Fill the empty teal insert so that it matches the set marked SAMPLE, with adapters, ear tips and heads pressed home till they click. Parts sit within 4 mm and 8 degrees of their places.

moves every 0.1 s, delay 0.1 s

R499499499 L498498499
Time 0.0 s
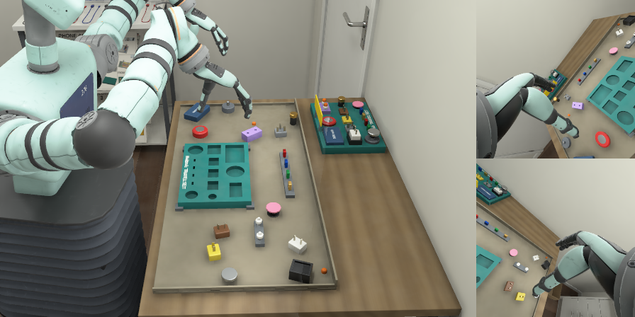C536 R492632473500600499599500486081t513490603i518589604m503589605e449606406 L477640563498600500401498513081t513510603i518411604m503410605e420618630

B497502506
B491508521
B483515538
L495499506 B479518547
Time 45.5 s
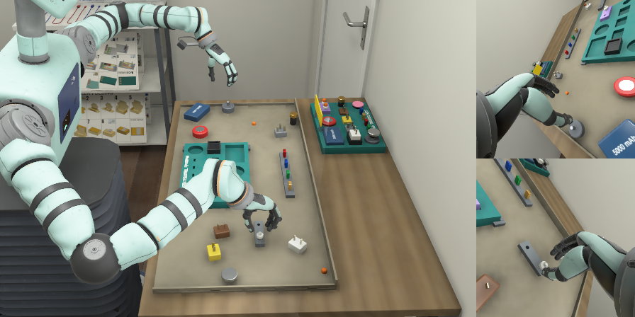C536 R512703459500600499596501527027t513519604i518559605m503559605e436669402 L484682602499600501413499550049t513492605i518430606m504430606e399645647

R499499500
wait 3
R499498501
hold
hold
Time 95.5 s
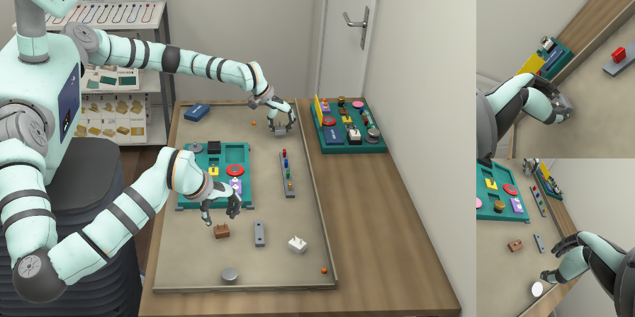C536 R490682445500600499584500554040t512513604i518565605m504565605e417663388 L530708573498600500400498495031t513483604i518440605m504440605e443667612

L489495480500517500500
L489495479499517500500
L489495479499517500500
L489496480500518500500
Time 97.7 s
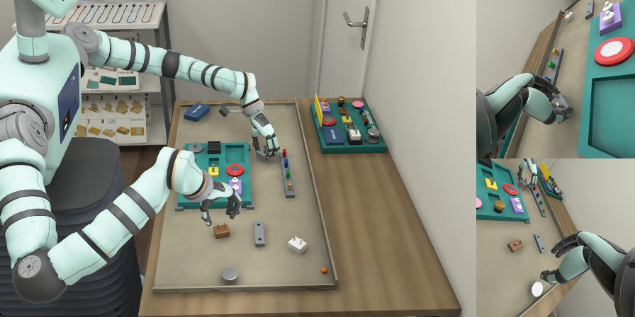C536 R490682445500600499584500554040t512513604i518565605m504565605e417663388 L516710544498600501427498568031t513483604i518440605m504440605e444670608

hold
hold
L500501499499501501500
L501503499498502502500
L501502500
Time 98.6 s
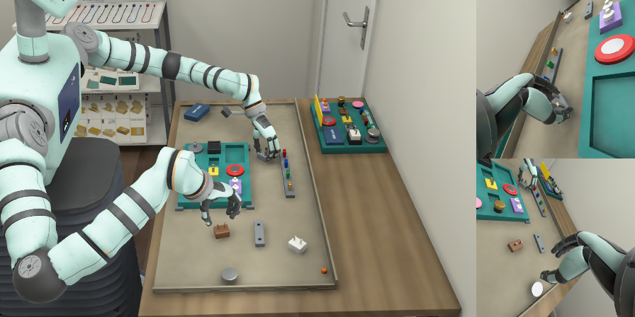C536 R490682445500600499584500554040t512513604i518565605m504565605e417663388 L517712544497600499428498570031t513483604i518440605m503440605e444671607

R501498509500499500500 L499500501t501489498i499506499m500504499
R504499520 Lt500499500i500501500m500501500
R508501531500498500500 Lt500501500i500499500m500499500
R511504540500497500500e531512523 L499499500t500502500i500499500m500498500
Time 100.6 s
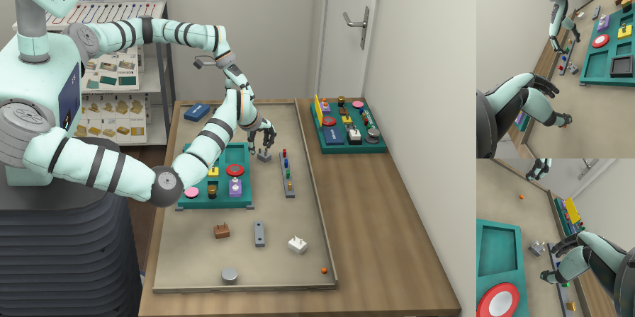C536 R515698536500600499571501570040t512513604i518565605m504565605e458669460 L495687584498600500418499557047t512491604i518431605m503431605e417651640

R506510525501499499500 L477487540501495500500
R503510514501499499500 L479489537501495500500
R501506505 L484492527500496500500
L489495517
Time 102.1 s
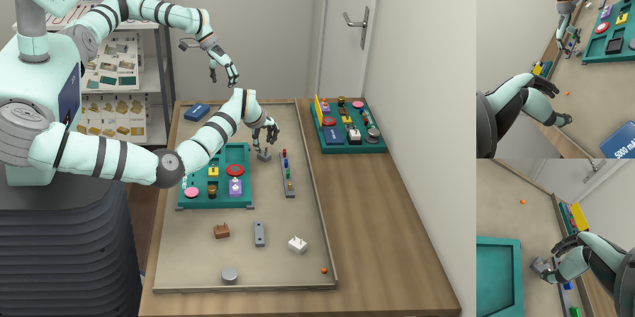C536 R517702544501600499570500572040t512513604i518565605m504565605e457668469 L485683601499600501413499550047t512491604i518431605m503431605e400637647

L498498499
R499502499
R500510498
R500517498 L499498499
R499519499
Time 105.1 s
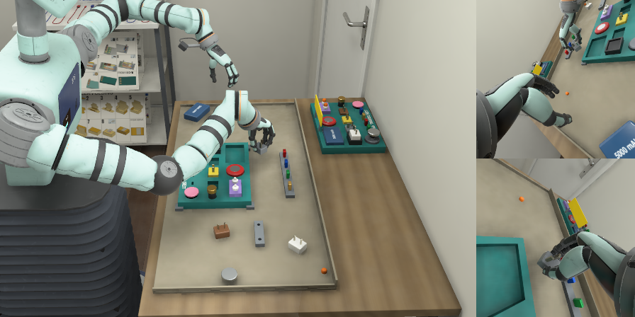C536 R512702542503600498578499562023t513521604i518556605m504556605e455673464 L485683601499600501413499550047t512491604i518431605m503431605e400637647

R470497492498518497500e499504492
R469498492498518497500e496507497
R468498491498518498500e492513503
R467498490498519497500
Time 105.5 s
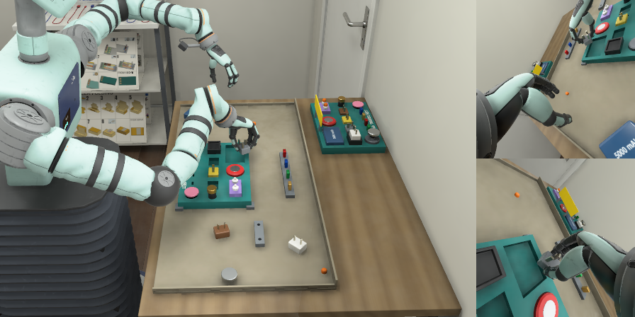C536 R499701538506600495592496539023t513521604i518556605m504556605e453678462 L485683601499600501413499550047t512491604i518431605m503431605e400637647

R468498490498519497500
R470499491498517497500
R474500492498515497500
R480503493499512497500
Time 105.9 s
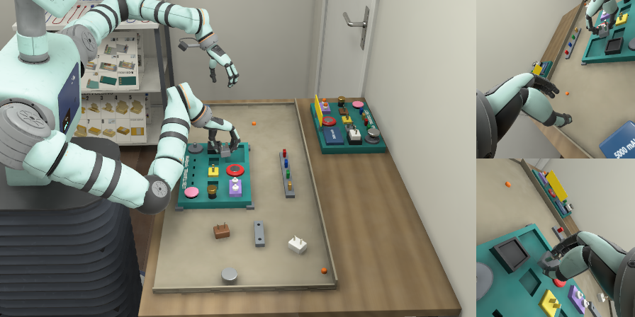C536 R486701534509599491599492513023t513521604i518556605m504556605e445688466 L485683601499600501413499550047t512491604i518431605m503431605e400637647

R486507495499509498500
R491506497499505499500
R496502498
hold
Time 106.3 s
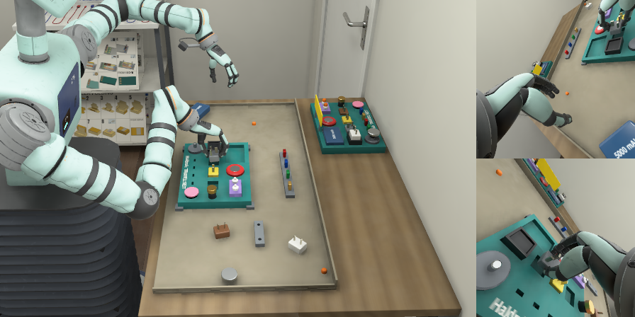C536 R481703533511599489599489502023t513521604i518556605m504556605e440692468 L485683601499600501413499550047t512491604i518431605m503431605e400637647

R499499499t502520494m500492498
hold
hold
R499501500499501502500
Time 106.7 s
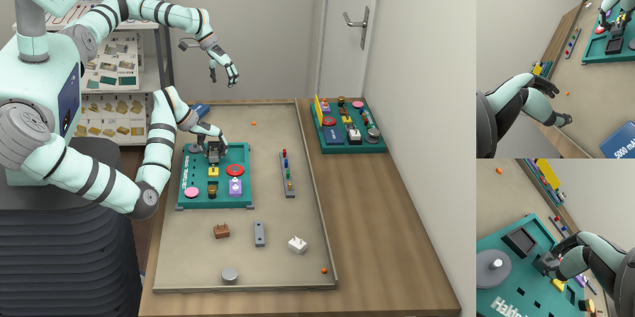C536 R481703533511599489599489502023t513521604i518556605m504556606e440692468 L485683601499600501413499550047t512491604i518431605m503431605e400637647

R499504501499501504500e503497504
R499504502e504496501
R499502500
R498500501
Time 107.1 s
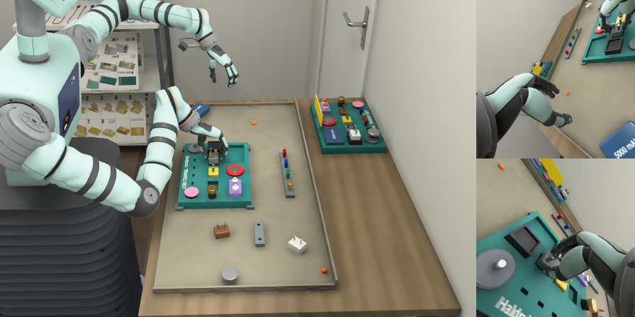C536 R481705533507599488600493501023t513521604i518556605m504556606e441692469 L485683601499600501413499550047t512491604i518431605m503431605e400637647

R497499502
R497499502
R497499501502500502500
R499500499504500504500
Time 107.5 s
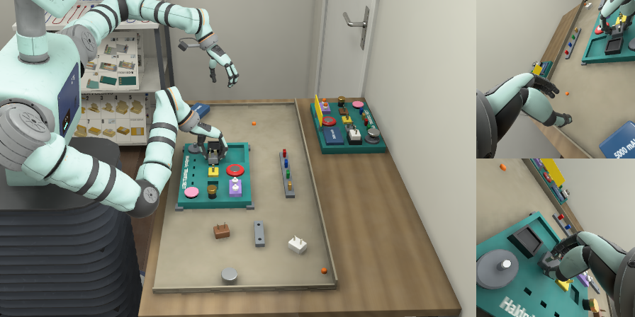C536 R480706534507599488600493501023t512521604i518556605m504557606e440692470 L485683601499600501413499550047t512491604i518431605m503431605e400637647

R500501498506500506500
R500501498507500506500e505497491
R501501498506500505500t504520494m500492497
R501501498503500503500e508494492
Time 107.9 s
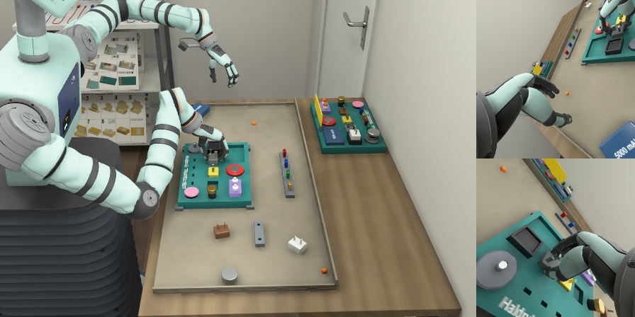C536 R481706534499600496600501501023t512521604i518556605m504557606e442691467 L485683601499600501413499550047t512491604i518431605m503431605e400637647

R500500498
Re505495496
hold
hold
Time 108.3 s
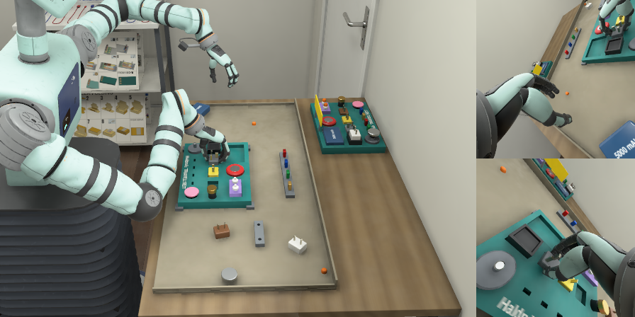C536 R481707533497600498600503501023t513521604i518556605m503556606e444690465 L485683601499600501413499550047t512491604i518431605m503431605e400637647

hold
R499500499t501511498i500494499m500496499
Rt499500500i500499500m500500501e505495497
R499500499t500499500i500501500m500501500
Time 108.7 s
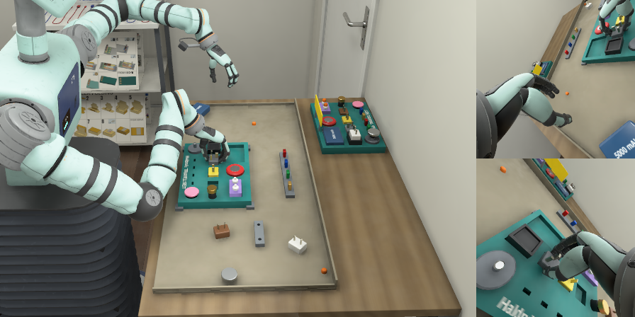C536 R481707533497600498600503501023t513520605i518556605m503556606e444689464 L485683601499600501413499550047t512491604i518431605m503431605e400637647

Rt500499500i500502500m500502500
R499499499t500499500i500503500m500503500e504497499
R499497499t500498499i500504500m500504500e507493498
R499488499t500494499i500509500m500510500e510488499
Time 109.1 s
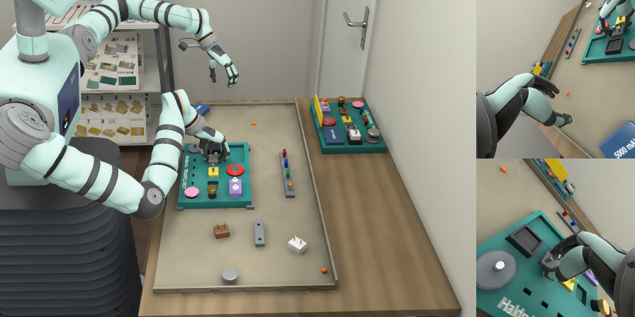C536 R481707533497600498600503501028t512518605i518558605m503558605e446687463 L485683601499600501413499550047t512491604i518431605m503431605e400637647

R499478499t500499500i500504500m500504500e514482500
R499472499t500495500i500506500m500506500e518476499
R499469496t500494500i500506500m500506500e521470495
R501473485e518472485
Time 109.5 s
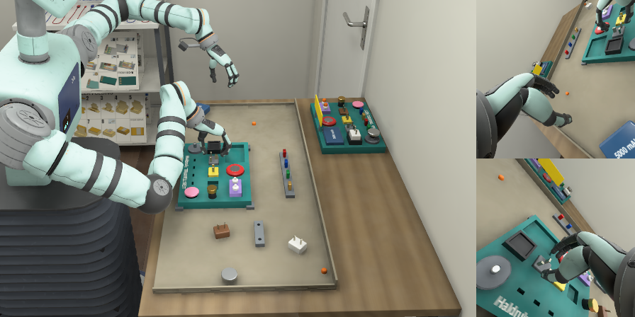C536 R481698533497600498600503501039t512514604i518565605m503566606e454677462 L485683601499600501413499550047t512491604i518431605m503431605e400637647

R502481473
R504492460
R506502451
R505507447500500500500
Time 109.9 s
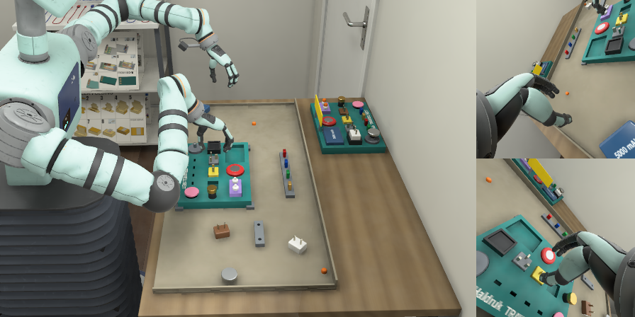C536 R483692520497600498600503501048t512509604i518570605m503570605e455675447 L485683601499600501413499550047t512491604i518431605m503431605e400637647

R505508446
R505507447
R505507447e477507455
R505508447500500499500e472508457
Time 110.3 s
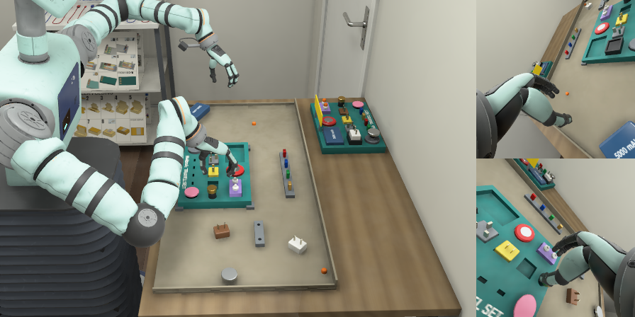C536 R486696497497600499600503501049t512509604i518570605m503570605e446678425 L485683601499600501413499550047t512491604i518431605m503431605e400637647

R504508447e469508460
R504507448e469503463
R505507448e470497464
R506507448e469493466
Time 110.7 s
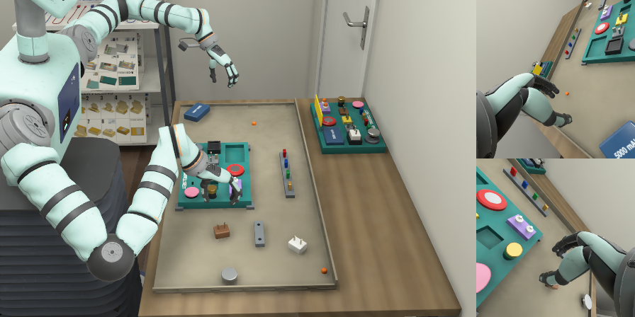C536 R488700474498600499600502502049t512509604i518570605m503570605e432679407 L485683601499600501413499550047t512491604i518431605m503431605e400637647

R506507448
R506508448499500499500
R505509449
R505508450500500499500
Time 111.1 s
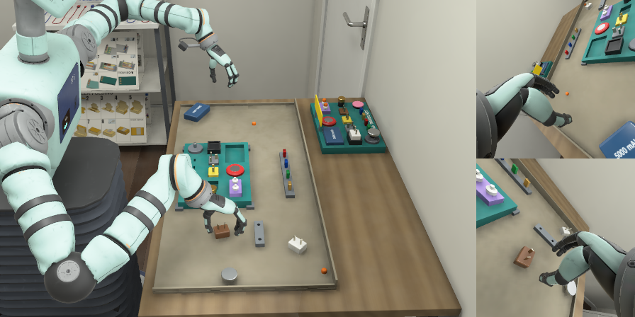C536 R491704451499600499600501502049t512509604i518570605m503570605e418675394 L485683601499600501413499550047t512491604i518431605m503431605e400637647

R505507454
R504506465
R503505477
R501502489
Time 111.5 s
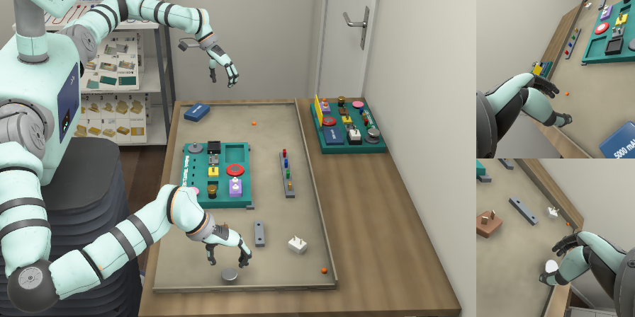C536 R494707433499600499600501502049t512509604i518570605m503570605e410671389 L485683601499600501413499550047t512491604i518431605m503431605e400637647

hold
hold
hold
hold
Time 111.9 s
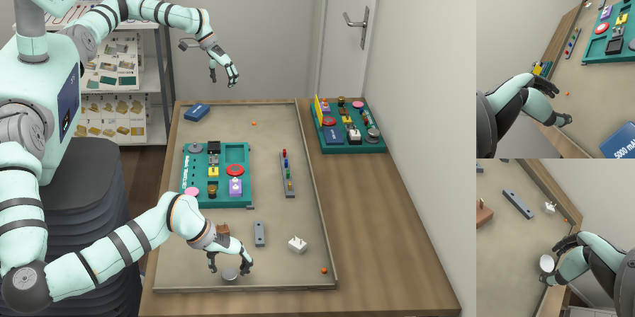C536 R494708432499600499600501502049t512509604i518570605m503570605e410671388 L485683601499600501413499550047t512491604i518431605m503431605e400637647

hold
R500499501
hold
R499499501
hold
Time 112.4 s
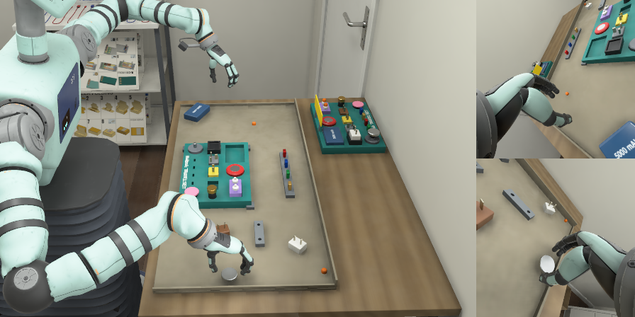C536 R494708432499600499600501502049t512509604i518570605m503570605e410671389 L485683601499600501413499550047t512491604i518431605m503431605e400637647

R499499500
R499500499
R499506498
R499511498501500499500
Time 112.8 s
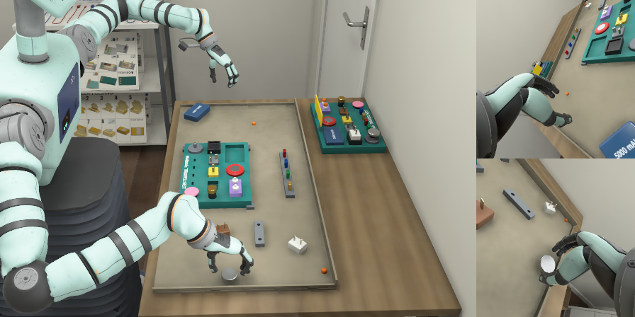C536 R494709432499600499600501502049t512509604i518570605m503570605e410672389 L485683601499600501413499550047t512491604i518431605m503431605e400637647

R499508499
R499502499
hold
Rt500504500i500497500m500497500
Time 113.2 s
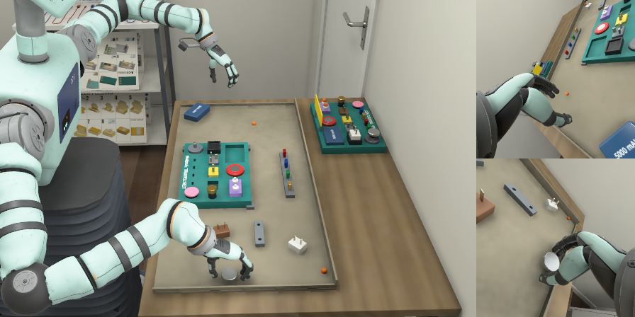C536 R494712431500600500600500502048t512509604i518570605m503570605e409673389 L485683601499600501413499550047t512491604i518431605m503431605e400637647

Rt500506500i500495500m500495500
Rm500495500
Rt500505500i500495500m500495500
Rt500504500i500495500m500495500
Ri500495500m500495500
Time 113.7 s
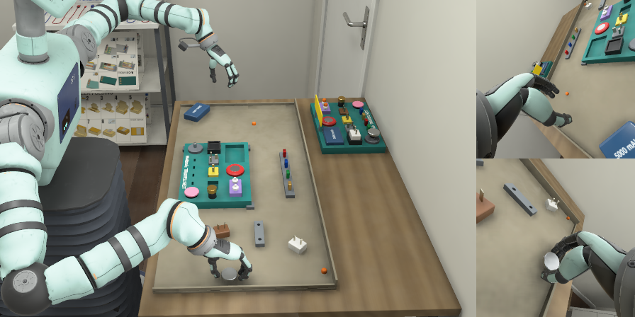C536 R494712431500600499600500502036t512515604i518564605m503564606e409673389 L485683601499600501413499550047t512491604i518431605m503431605e400637647

Rt500503500i500495500m500494500
Rt500499500i499500500m500494500
Ri499499500m500499500
Rt501508499i499495499m500499499
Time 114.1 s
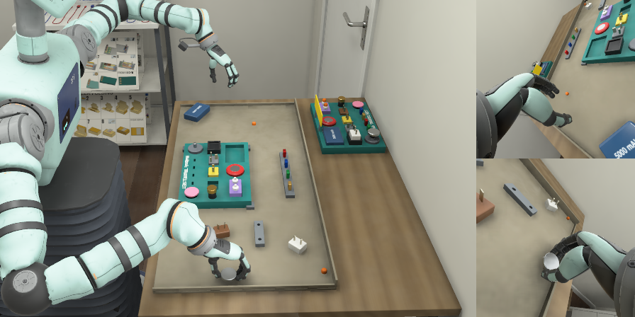C536 R494712431500600499600500502032t512515604i518561605m503559606e409673389 L485683601499600501413499550047t512491604i518431605m503431605e400637647

Rt501516497i500491498m500497498
Rt501515497
R499497500i500491498m500495498
R499490500
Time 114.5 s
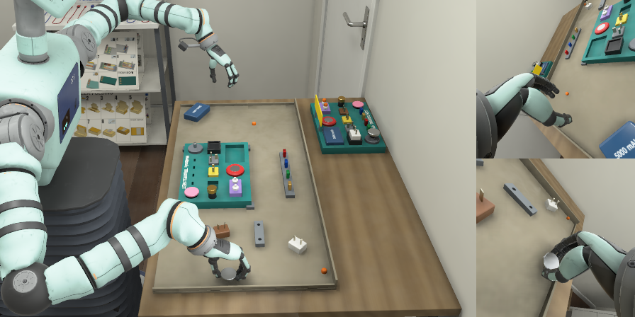C536 R494712431500600499600500502030t512518604i518560605m503559605e409673389 L485683601499600501413499550047t512491604i518431605m503431605e400637647

R499482500t501514497i500490498
R499474500
R498469501m501495499
R496470508500499500500t501515497i499490498e509489498
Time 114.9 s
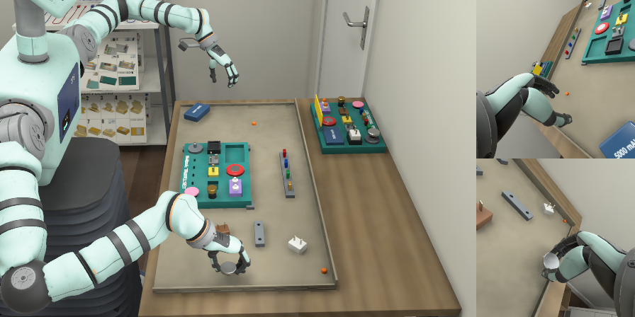C536 R494703431500600499600500502029t512517604i518560605m503559605e411667387 L485683601499600501413499550047t512491604i518431605m503431605e400637647

R494474519500498500500
R492484532500498500500t501516497i499489498
R489492543500497500500t502517496i499489497m500494498
R488497550500497500500t502519495i499487496
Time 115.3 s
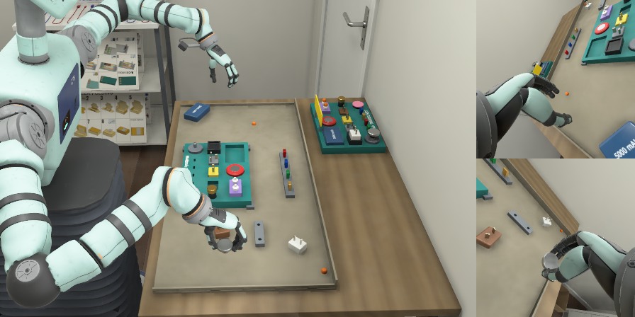C536 R491695442500600499600500504029t512518604i518560606m504559605e418667389 L485683601499600501413499550047t512491604i518431605m503431605e400637647

R488499552500497500500
R487499552501496501500e530516527
R487499552501496501500e530515530
R488499550500497500500e530512533
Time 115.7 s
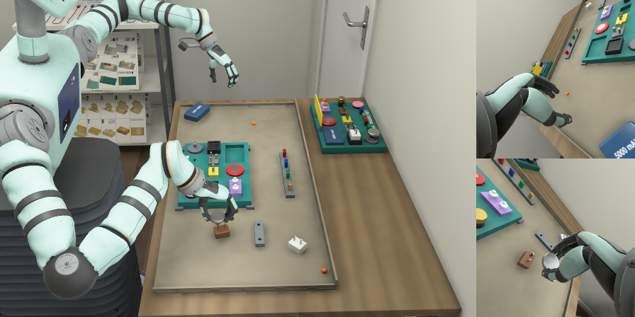C536 R486695465500600499600500509029t512518604i518560605m503559605e431673401 L485683601499600501413499550047t512491604i518431605m503431605e400637647

R488498549500497500500
R487499550501496500500
R487499550501496500500
R487499549500497500500
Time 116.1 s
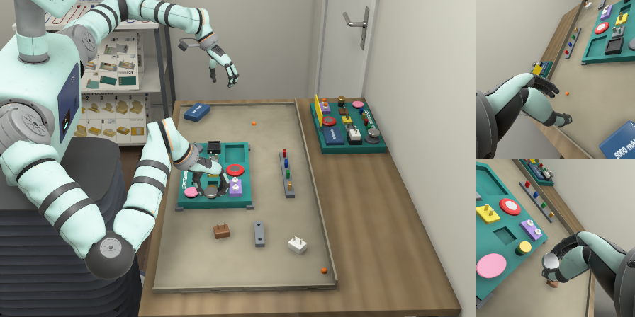C536 R481695487500600499599500514029t512518604i518560605m503559605e443677417 L485683601499600501413499550047t512491604i518431605m503431605e400637647

R487499549500497500500
R487499549501497500500
R488499549501496500500e513505547
R488498549500496500500
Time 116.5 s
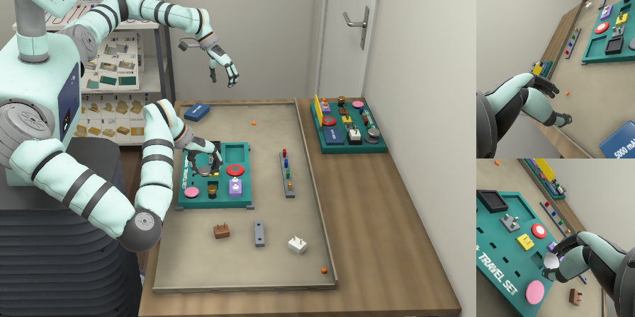C536 R476695509500600498598500519029t512518604i518560605m503559605e451678437 L485683601499600501413499550047t512491604i518431605m503431605e400637647

R488497548500497500500
R488498548501497500500
R488500548501496500500
R488500546501497500500e506486539
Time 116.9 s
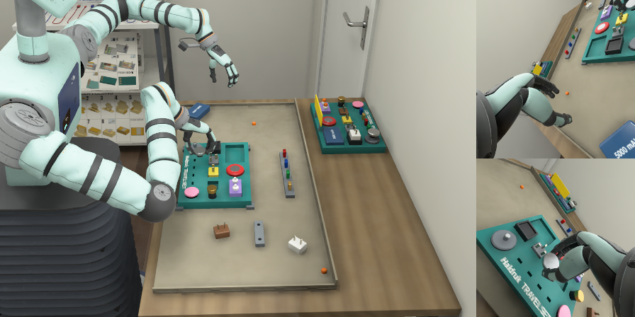C536 R471696532500600498597501524029t512518604i518560605m503559605e454677458 L485683601499600501413499550047t512491604i518431605m503431605e400637647

R490500540501497500500e505484533
R493504528e499494523
R495507516
R497505506
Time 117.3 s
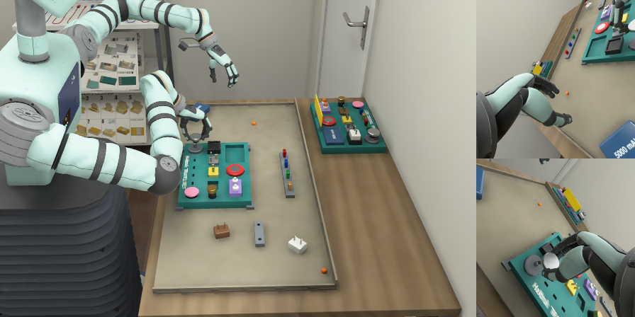C536 R467698547500600498596501527029t512518604i518560605m503559605e454673470 L485683602499600501413499550047t512491604i518431605m503431605e400637647

hold
hold
hold
hold
